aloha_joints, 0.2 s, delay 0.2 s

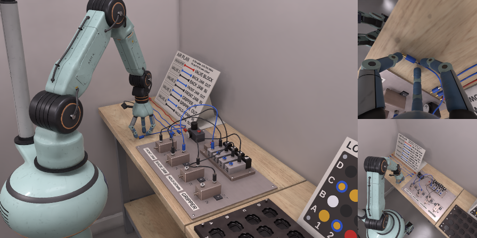R joints -26 37 113 -5 25 26, 406 200 19, 0 0 -100, 100 6 0, 33, tips 0 -43 146, 13 8 147, -13 7 147. Torso joints 318. Camera -279 -1015 755, 53 73 -44, 81 -59 -2
[-0.450, 0.651, 1.977, -0.079, 0.444, 0.457, 0.23, 0.000, -0.043, 0.146, 0.013, 0.008, 0.147, -0.013, 0.007, 0.147, 0.318]

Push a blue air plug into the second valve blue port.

[-0.450, 0.651, 1.983, -0.105, 0.419, 0.493, 0.23, 0.000, -0.043, 0.146, 0.013, 0.008, 0.147, -0.013, 0.007, 0.146, 0.318]
